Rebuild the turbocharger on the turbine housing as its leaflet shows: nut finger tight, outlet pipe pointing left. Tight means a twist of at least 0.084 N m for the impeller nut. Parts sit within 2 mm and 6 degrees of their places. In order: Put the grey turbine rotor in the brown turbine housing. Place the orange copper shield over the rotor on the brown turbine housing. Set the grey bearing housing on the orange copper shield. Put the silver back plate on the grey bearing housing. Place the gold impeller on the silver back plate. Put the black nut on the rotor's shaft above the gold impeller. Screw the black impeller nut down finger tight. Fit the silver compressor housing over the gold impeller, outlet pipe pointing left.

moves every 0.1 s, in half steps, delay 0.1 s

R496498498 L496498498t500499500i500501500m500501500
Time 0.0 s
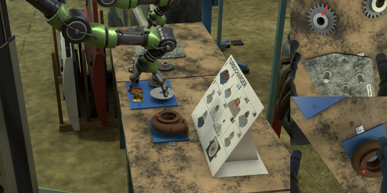C529 R499726678500600500597500476126t500425646i512574647m488574647e435647651 L510726811500600500403500525126t500575645i512426647m488426647e451652768

R498500492500502493500 L494496497500502493500t500491500i500509500m500509500
R502500483503504482500 L487492494502504483500t500488500i500512500m500512500
R501502474505506472500 L481488490504506475500t500489500i500511500m500511500
R500504468506508466500 L473486485505508469500t500498500i500500499m500500499
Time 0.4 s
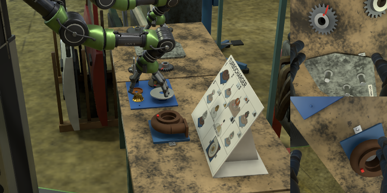C529 R499726677505600501597495475126t500425646i512574647m488574647e433649650 L509726810505600500404505526112t500565646i512436647m488436647e449654767

R502506448505504469500 L465490479501502465500t500490501i500507501m500507501
R509510416500498477500 L452496470492494463500t500497500i500504500m500504500
R516510387496494481500 L443502461481484463500t500491501i500508501m500508501
R514510372494492482500 L441508453475478464500t500479500i500517501m500517501
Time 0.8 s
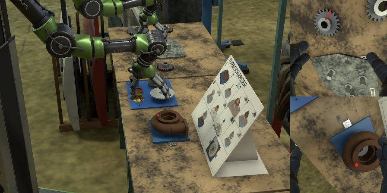C529 R501728668521598503594481473126t500425646i512574647m488574647e422657645 L504724807524597499406523526099t500558646i512442647m488442647e434663761

R506504367493494481500 L447508452473476469500t500495500i500504500m500504500
R494498365491494477500 L455506459475478477500t500507499i500495499m500495499
R481488368490494475500 L464504465479482484500
R472480371489496476500 L468504468480484489500t500508499
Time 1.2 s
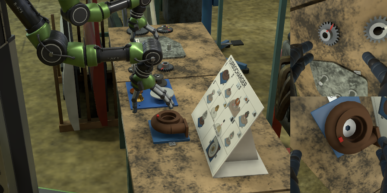C529 R503728646531595501593470478126t500425646i512574647m488574647e416661638 L497726800540591490409541510091t500554647i512446647m488446647e420669755

R464474378487496477500 L473506469480484489500t500503499
R454470381485498478500 L476506470480484489500
R446466383484498479500 L477506472481484488500
R438462385484498479500 L477506472482484489500
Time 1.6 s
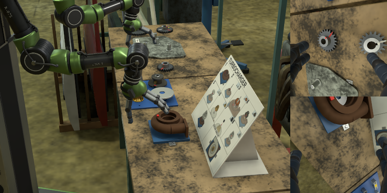C529 R497724627543590496589457482126t500425646i512574647m488574647e404667633 L493727795546587484412547497099t500559646i512442647m488442647e414670752

R431456392482498480500 L477504472482484489500
R425450398483498482500 L477502472481484490500
R418446406481500483500 L480502473481484490500
R412444412479500484500 L479504471481484490500
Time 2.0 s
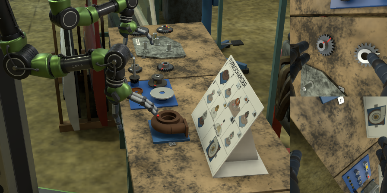C529 R487717609552584489584447488126t500425646i512574647m488574647e390670631 L489728790553583480415551484100t500559645i512442647m488442647e409671749

R411444422479500487500 L477504467476482491500
R413442433480500489500 L472502459470478488500
R425448446483502491500 L469498454464474486500
R439456462486502492500 L468496452461472485500
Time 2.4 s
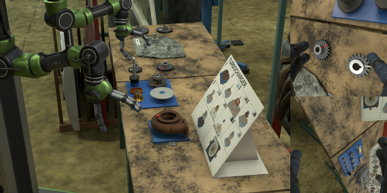C529 R474708597559579480579439494126t500425646i512574647m488574647e376672633 L486728785560576476421552468100t500559645i512442647m488442647e404672746

R457470474 L470494453460472486500
L473492453460474486500
R490494494497500499500 L476490454460474486500
L478488457461474485500
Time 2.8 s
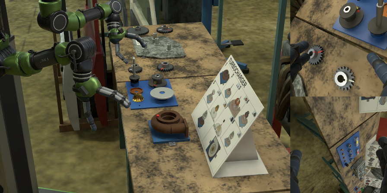C529 R467703593561576476578437496126t500425646i512574647m488574647e369672636 L482728778568567471430549448100t500559645i512442647m488442647e399672740

L479486459463474484500
L479482464467474482500
L478478466469472479500
L479476468471470478500
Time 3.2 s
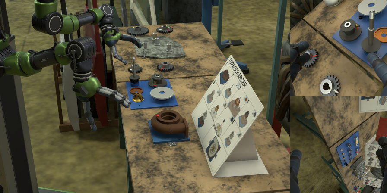C529 R467703592561576476578437497126t500425646i512574647m488574647e369672636 L479725770579553469444541428100t500559645i512442647m488442647e394672734

L479474471473466477500
L481472474474466476500
L479470475476464475500
L481468479476464475500
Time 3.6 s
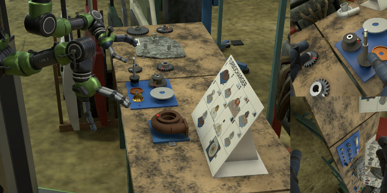C529 R467703592561576476578437497126t500425646i512574647m488574647e369672636 L476721766590538478464535414100t500559645i512442647m488442647e389670725

L480468481476464475500
L479466484476464475500
L478464485476464475500
L475460489476464475500
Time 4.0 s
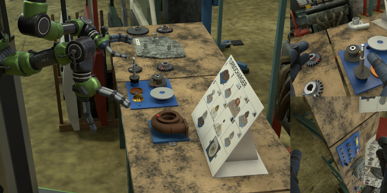C529 R467703592561576476578437497126t500425646i512574647m488574647e369672636 L474715763597523492486526404100t500559645i512442647m488442647e385667714

L474458492476464475500
L474458494476466475500
L476458498479466475500
L475460501480468477500
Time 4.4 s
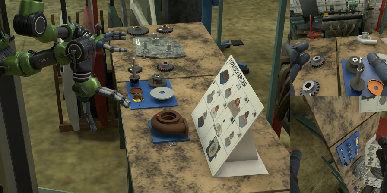C529 R467703592561576476578437497126t500425646i512574647m488574647e369672636 L470708762599510509508514401100t500559645i512442647m488442647e383663704

L478464501482472480500
L480470502486478483500
L485480502490486487500
hold
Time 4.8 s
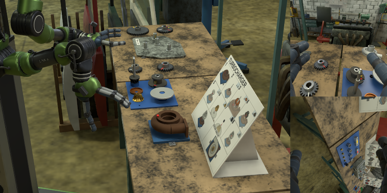C529 R467703592561576476578437497126t500425646i512574647m488574647e369672636 L467702762597501524524503403100t500559645i512442647m488442647e383659696

L495496503
hold
hold
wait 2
R497498502
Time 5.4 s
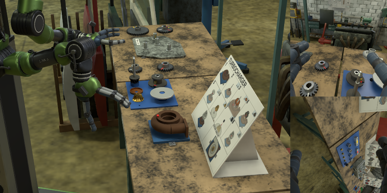C529 R467703592561576476578437497126t500425646i512574647m488574647e369672636 L466702762597499526526501403100t500559645i512442647m488442647e384658695

R497496502
L497498502
hold
hold
L498500501
